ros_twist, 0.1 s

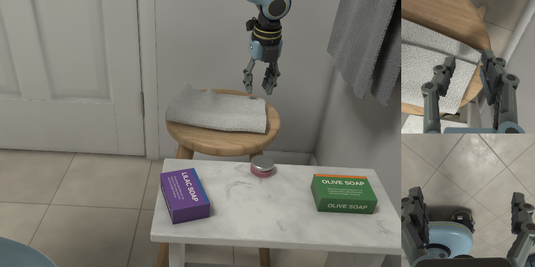R 628 -243 541, -1 0 -100, 0 -100 0, 104. L 103 824 504, -9 8 -99, 50 87 3, 36. Camera 645 97 955, -60 58 -56, 68 73 4

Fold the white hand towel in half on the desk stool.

right_twist: {linear: {x: 0.000, y: 0.000, z: 0.000}, angular: {x: 0.00, y: 0.00, z: 0.00}}
right_gripper: {position: 0.104}
left_twist: {linear: {x: -0.003, y: -0.010, z: -0.001}, angular: {x: -0.08, y: -0.23, z: 0.63}}
left_gripper: {position: 0.036}
